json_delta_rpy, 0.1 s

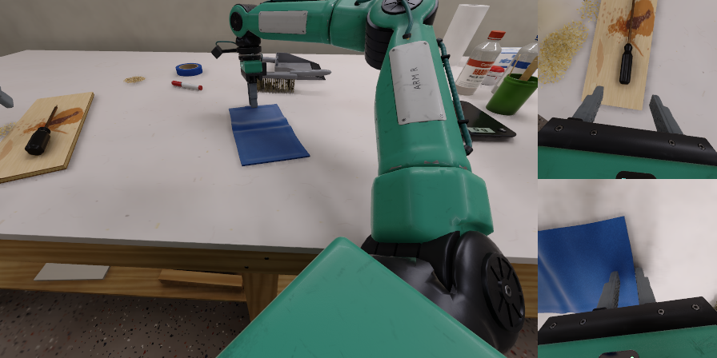R 647 -470 21, -11 5 -99, 87 -48 -12, 24. L 719 76 151, 50 -16 -85, -31 -95 0, 70. Camera 118 -57 305, 54 -50 -68, -67 -74 0

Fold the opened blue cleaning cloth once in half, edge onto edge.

{"right": {"position": {"x": -0.2, "y": 0.2, "z": -3.0}}, "left": {"position": {"x": -0.4, "y": 0.2, "z": 0.3}}}
